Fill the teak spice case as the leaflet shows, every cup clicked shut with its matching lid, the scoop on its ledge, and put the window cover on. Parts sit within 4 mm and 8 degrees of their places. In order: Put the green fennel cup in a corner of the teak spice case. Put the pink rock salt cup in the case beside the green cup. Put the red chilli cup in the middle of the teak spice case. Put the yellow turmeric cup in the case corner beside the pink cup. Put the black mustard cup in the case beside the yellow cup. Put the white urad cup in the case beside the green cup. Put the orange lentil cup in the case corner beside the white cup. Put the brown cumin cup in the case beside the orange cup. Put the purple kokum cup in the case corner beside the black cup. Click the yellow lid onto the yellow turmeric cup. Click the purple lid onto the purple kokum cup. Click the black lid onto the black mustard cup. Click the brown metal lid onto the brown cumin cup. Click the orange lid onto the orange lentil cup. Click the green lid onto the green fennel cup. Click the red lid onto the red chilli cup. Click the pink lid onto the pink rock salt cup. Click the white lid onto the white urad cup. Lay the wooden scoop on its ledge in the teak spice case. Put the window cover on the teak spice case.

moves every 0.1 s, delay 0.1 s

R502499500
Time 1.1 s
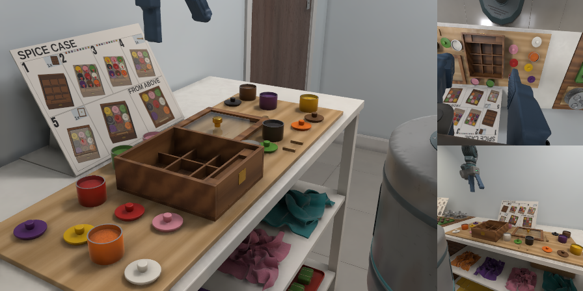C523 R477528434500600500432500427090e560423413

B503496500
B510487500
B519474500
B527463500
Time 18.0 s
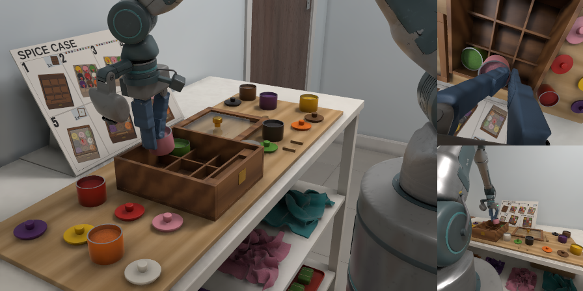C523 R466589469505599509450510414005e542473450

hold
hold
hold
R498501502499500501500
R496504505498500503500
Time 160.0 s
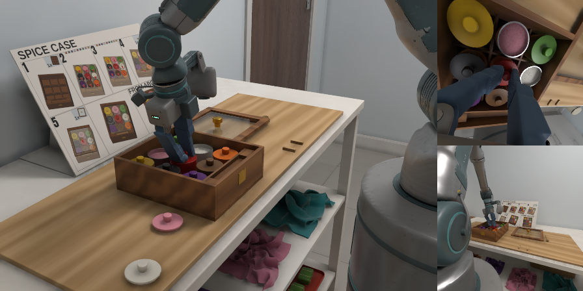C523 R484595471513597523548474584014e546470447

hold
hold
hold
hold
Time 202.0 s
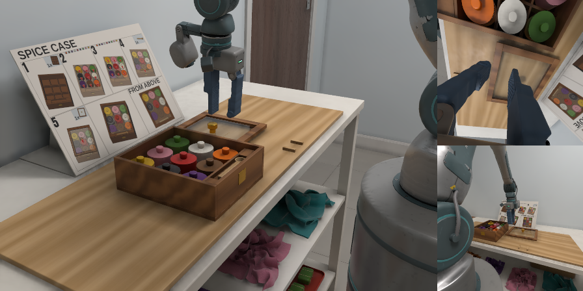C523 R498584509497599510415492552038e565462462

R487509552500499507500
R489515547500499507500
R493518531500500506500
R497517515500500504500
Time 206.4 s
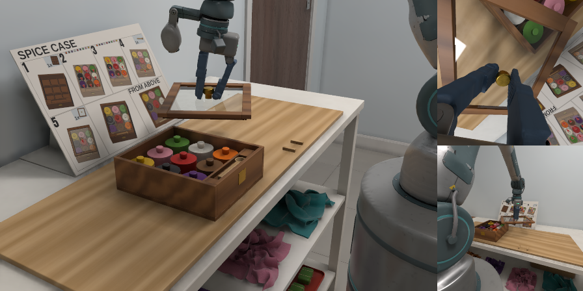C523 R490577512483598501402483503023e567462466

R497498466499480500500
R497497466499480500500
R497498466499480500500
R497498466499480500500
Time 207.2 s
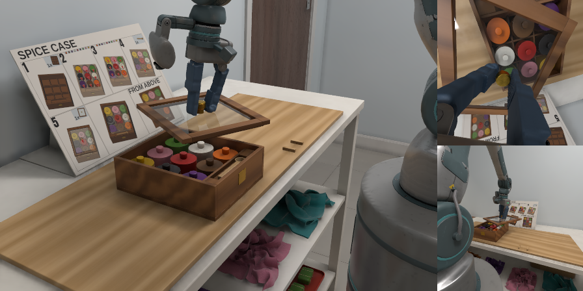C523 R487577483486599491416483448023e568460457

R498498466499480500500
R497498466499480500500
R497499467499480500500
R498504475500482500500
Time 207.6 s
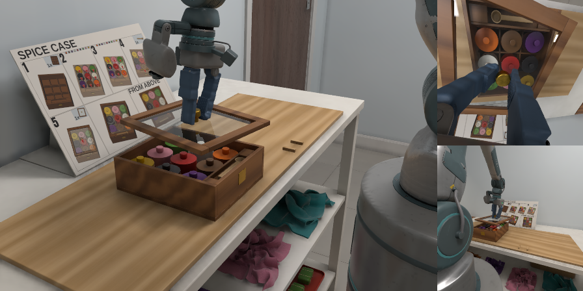C523 R485577469489599487436483425023e567459453

R500508484500486500500
R501507492499492500500
R501503496
hold
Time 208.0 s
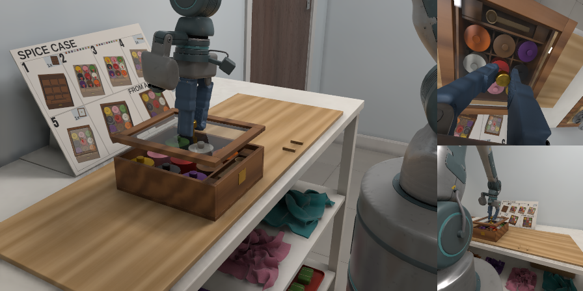C523 R485580463492598485449483416023e564460451

hold
R501498500
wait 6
R502498501
hold
hold
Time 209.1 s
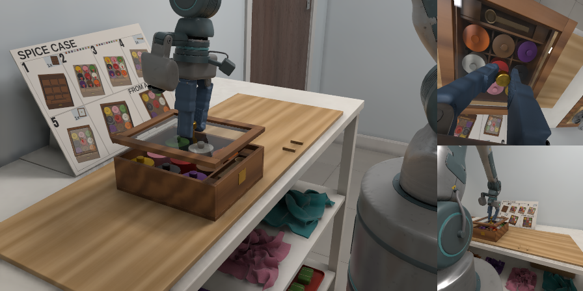C523 R485580463492598485449482416023e564460451

hold
R501502502504499501500
R500506505507499502500
R500509504
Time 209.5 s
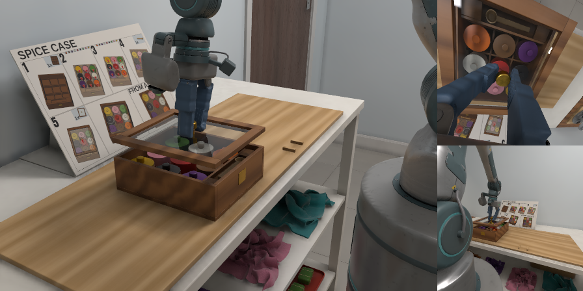C523 R485581464491599486449484415023e564460451

R500509502503500501500
R501507500
R502505498
R503502496
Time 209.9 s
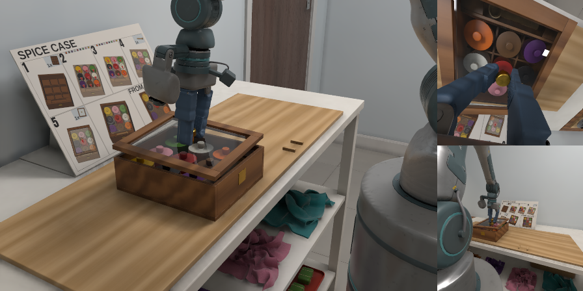C523 R484585465490599491450488414023e562461451

R503500494
R502500495498500500500
R501502498496500500500
R501504501496500499500
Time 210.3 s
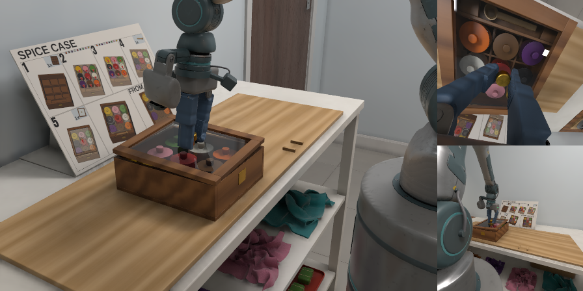C523 R485586463490599491450487414023e562461450

R501504502497500499500
R501502502
R502501502
hold
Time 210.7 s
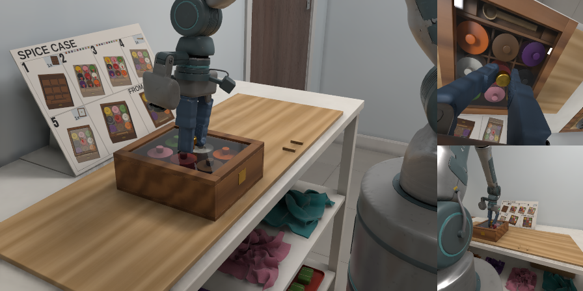C523 R485589463491599486450483415023e559462452

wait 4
R502500500500500500515
hold
hold
R502501501
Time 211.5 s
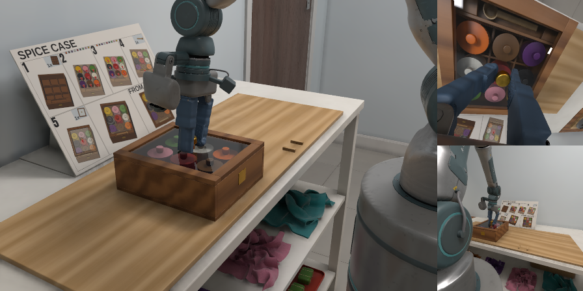C523 R485589463491599486450483415025e560462452

hold
hold
R502497501
R502487501
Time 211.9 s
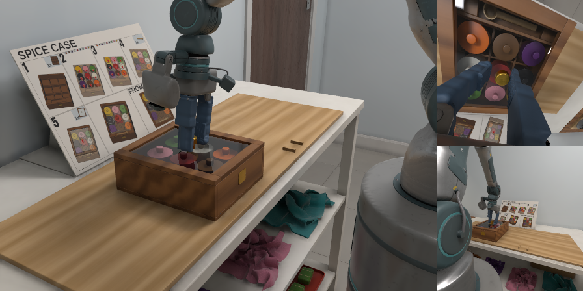C523 R484588463491599486449484415036e560462452

R503473500499500501506
R505458499
R510452498500500500514
R518452496
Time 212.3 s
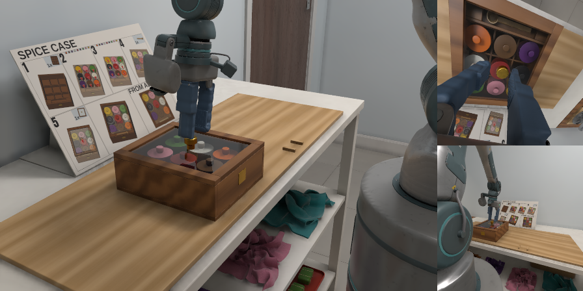C523 R485579463491599486450483415043e566459451

R527459494500500500508
R533465493
R532473493499500500503
R525482495
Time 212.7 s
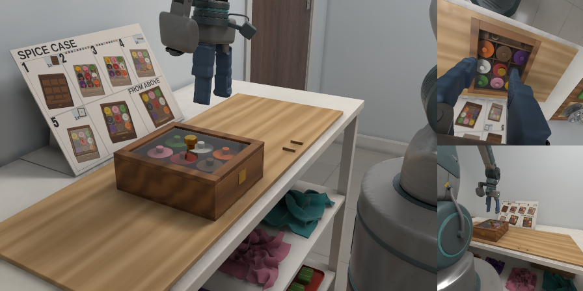C523 R495562461490599486450483415060e582454446

R515490497
R507495499
hold
hold
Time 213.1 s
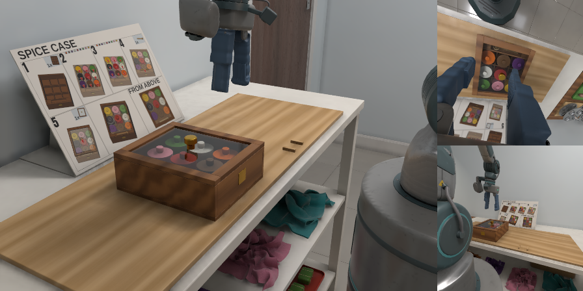C523 R502556460490598485450482415063e590452444

hold
hold
hold
hold
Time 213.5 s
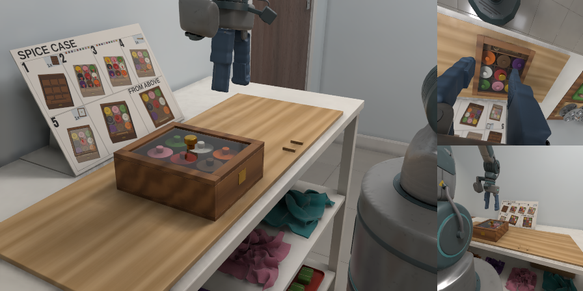C523 R502556460491598485449483415063e590453444

hold
hold
hold
hold
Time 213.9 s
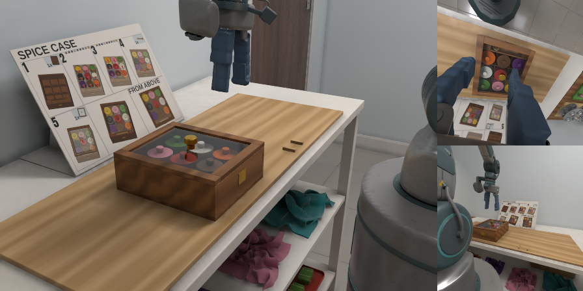C523 R502557460491598485449483415063e590453444

done
